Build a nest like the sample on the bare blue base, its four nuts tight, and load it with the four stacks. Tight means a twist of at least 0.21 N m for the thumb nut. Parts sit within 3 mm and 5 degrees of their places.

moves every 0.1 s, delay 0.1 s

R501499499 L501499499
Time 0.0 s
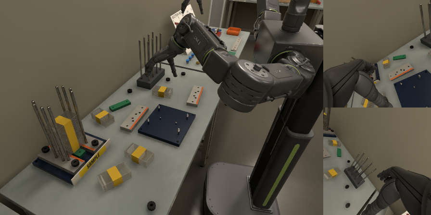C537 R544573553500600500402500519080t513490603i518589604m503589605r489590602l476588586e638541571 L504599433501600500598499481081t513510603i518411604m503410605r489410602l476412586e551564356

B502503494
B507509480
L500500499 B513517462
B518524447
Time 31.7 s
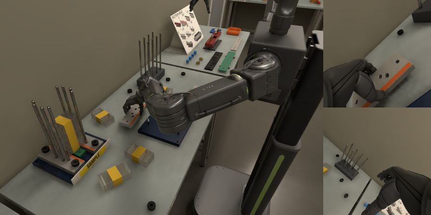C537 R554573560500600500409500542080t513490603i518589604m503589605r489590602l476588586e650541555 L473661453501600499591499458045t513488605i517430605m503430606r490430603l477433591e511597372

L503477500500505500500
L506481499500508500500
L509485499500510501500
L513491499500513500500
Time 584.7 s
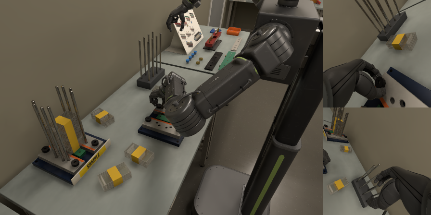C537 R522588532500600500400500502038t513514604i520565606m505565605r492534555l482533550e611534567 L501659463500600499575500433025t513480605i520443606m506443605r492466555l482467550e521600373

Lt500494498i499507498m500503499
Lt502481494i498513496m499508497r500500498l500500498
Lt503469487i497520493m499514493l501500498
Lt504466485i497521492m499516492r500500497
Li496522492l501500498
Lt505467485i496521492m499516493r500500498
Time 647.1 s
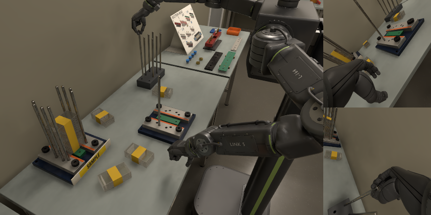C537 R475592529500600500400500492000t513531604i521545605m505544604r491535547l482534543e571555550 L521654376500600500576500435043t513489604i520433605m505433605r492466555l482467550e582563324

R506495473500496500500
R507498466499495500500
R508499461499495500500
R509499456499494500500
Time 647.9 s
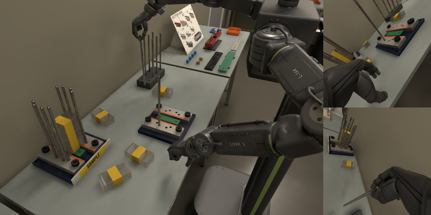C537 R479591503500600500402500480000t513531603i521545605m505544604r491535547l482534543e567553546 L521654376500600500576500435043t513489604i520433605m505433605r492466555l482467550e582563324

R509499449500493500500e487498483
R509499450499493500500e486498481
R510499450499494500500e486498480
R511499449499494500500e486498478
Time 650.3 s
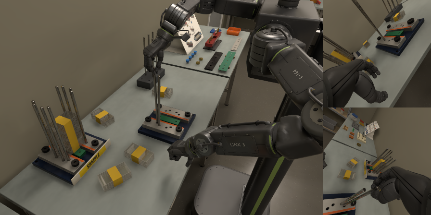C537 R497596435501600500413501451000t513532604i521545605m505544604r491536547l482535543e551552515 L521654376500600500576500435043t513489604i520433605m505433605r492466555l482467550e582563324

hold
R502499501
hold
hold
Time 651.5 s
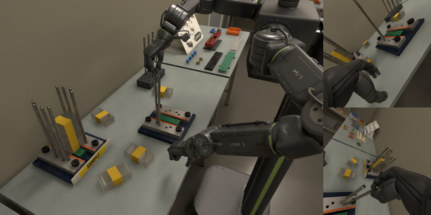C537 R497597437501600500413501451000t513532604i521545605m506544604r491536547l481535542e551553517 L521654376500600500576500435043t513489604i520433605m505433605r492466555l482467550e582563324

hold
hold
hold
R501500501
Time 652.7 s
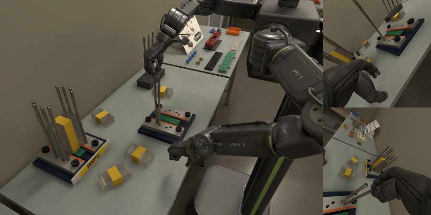C537 R497600437501600500413501451000t513535603i520544605m505543604r491536547l482535542e551554517 L521654376500600500576500435043t513489604i520433605m505433605r492466555l482467550e582563324

R507505499i499495498
R506505500
R504505500
R503504500
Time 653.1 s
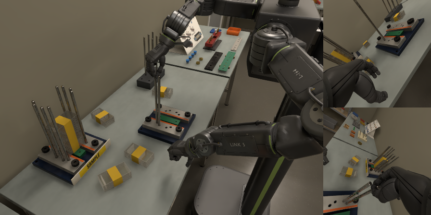C537 R499602437501600500413501451000t513536602i520544605m504541603r491536547l482535542e551555517 L521654376500600500576500435043t513489604i520433605m505433605r492466555l482467550e582563324

R502503500
hold
R502501501
hold
hold
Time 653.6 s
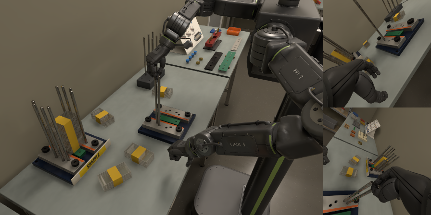C537 R499603437501600500413500451000t513538601i520542604m504541603r491536547l482535542e551555517 L521654376500600500576500435043t513489604i520433605m505433605r492466555l482467550e582563324

hold
R502500501t500501500i499499500m500501500r500500501l500500501
Rt500494502i500506501m501507502r500499504l500499503
Rt500486503i502512501m501514502r500499504l501498506
R502500501t499484503i501514501m501514502r500498506l500499505
Ri500514501m501515502r500498506l500499504
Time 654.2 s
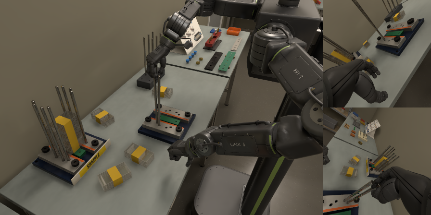C537 R499603437501600500413501451005t513530603i520548604m505548603r491535550l482534547e551555517 L521654376500600500576500435043t513489604i520433605m505433605r492466555l482467550e582563324

Ri499512501m501512502r500499504l500499503
Ri499505500m500505501r500500502
Ri500499500m500499500
Ri500497500
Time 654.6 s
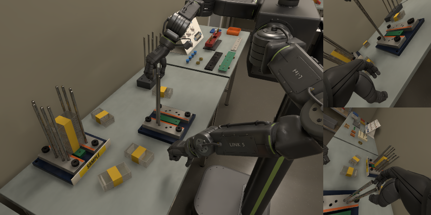C537 R499604437501600500413501451026t512522605i520561605m506561606r491534555l482533550e551556517 L521654376500600500576500435043t513489604i520433605m505433605r492466555l482467550e582563324

hold
hold
R501499501
hold
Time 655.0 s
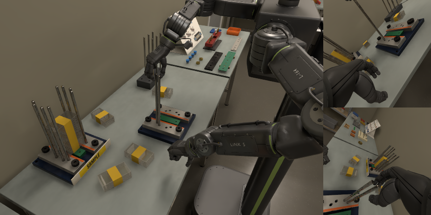C537 R499604437501600500413501451024t512521605i520558605m506558605r491534555l482533550e551555517 L521654376500600500576500435043t513489604i520433605m505433605r492466555l482467550e582563324

hold
R502497501t500499500i500501500m500501500
R502494501
R502489501
R501485501
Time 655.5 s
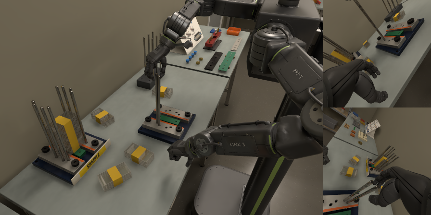C537 R499603437501600500413501451025t512521605i520558605m506559605r491534555l482533550e551555518 L521654376500600500576500435043t513489604i520433605m505433605r492466555l482467550e582563324

R500482503
R500482508500501501500
R499484518500502501500
R500487528500503500500
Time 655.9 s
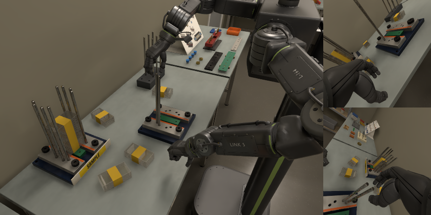C537 R499598438501600500413500452026t512520605i520559605m506559605r491534555l482533550e552553518 L521654376500600500576500435043t513489604i520433605m505433605r492466555l482467550e582563324

R500491540500504500500e511494527
R499495549500505500500e515496534
R498498556500506500500e518498537
R497500558500506500500
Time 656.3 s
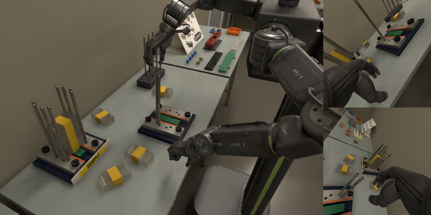C537 R498594450500600500410500455026t512520605i520559605m506559605r491534555l482533550e556551527 L521654376500600500576500435043t513489604i520433605m505433605r492466555l482467550e582563324

R497501559500506499500
R498501559500506499500
R498500559501507500500
R498500560501507500500
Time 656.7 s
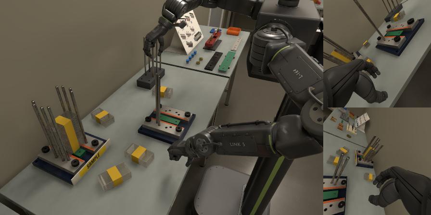C537 R496595470500600499408500462026t512520605i520559605m506559605r491534555l482533550e563552540 L521654376500600500576500435043t513489604i520433605m505433605r492466555l482467550e582563324

R498499560501507500500e525501528
R499499560500506500500e525500526
R498499559500506500500
R498499559500506500500
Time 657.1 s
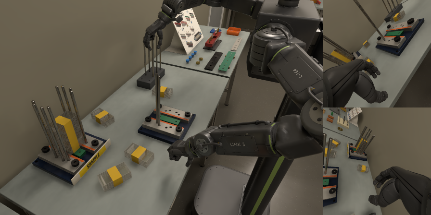C537 R495595490500600500405500470026t512520605i520559605m506559605r491534555l482533550e571553551 L521654376500600500576500435043t513489604i520433605m505433605r492466555l482467550e582563324

R497500560500507500500
R497500561501507500500
R497501559501506500500
R497501556501506500500
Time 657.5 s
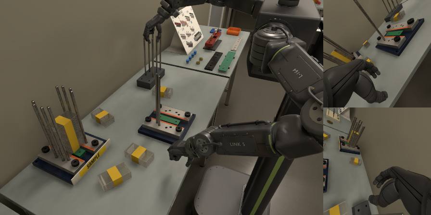C537 R493595511500600499403500477026t512520605i520559605m506559605r491534555l482533550e579554558 L521654376500600500576500435043t513489604i520433605m505433605r492466555l482467550e582563324

R498503551500505500500e513503509
R498506545500504500500e511503507
R500508536
R500509527
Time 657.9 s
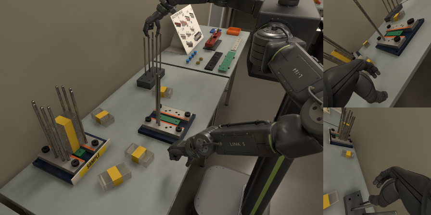C537 R492596529501600499401500483026t512520605i520559605m506559605r491534555l482533550e584556561 L521654376500600500576500435043t513489604i520433605m505433605r492466555l482467550e582562324

R501508518
R501506511
hold
hold
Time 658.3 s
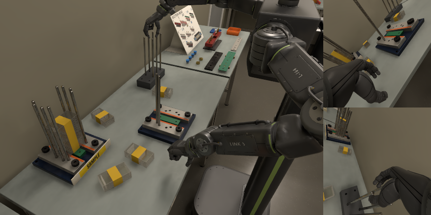C537 R492599537501600499401500484026t512520605i520559605m506559605r491534555l482533550e586558562 L521654376500600500576500435043t513489604i520433605m505433605r492466555l482467550e582563324

hold
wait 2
R501501501
R501503501
R501508501
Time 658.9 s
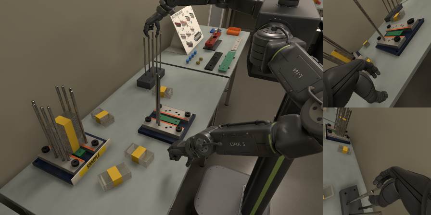C537 R492599537500600500401500484026t512520605i520559605m506559605r491534555l482533550e586558563 L521654376500600500576500435043t513489604i520433605m505433605r492466555l482467550e582563324

R502511501
R502513501
R502514501
R501512501
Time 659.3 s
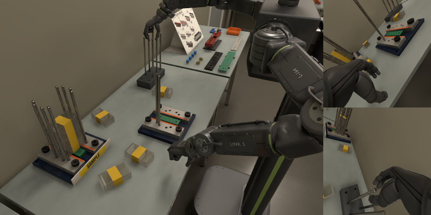C537 R492603537500600500401500484026t512520605i520559605m506559605r491534555l482533550e586559563 L521654376500600500576500435043t513489604i520433605m505433605r492466555l482467550e582563324

R501509502
hold
hold
hold
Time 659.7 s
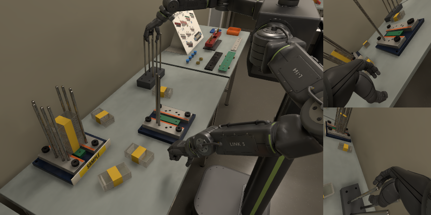C537 R491606538500600500401500484026t512520605i520559605m506559605r491534555l482533550e586561563 L521654376500600500576500435043t513489604i520433605m505433605r492466555l482467550e582563324

hold
Rt501506500i500494500m500495500
hold
Ri500494500m500495500
Rt500505500i500494500m500495500
Rt500505500i500494500m500495500
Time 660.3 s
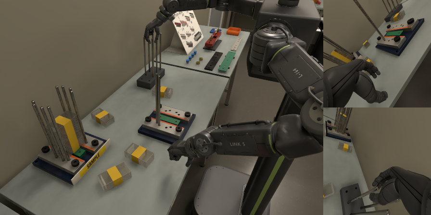C537 R491606538500600500401500484015t513526605i520553606m506554605r491534555l482533550e586561563 L521654376500600500576500435043t513489604i520433605m505433605r492466555l482467550e582563324

Rt500505500i500494500m500495500
Rt500505500i500494500m500494500
Rt500505500i500494500m500494500
Rt500500499i500499499m500494499
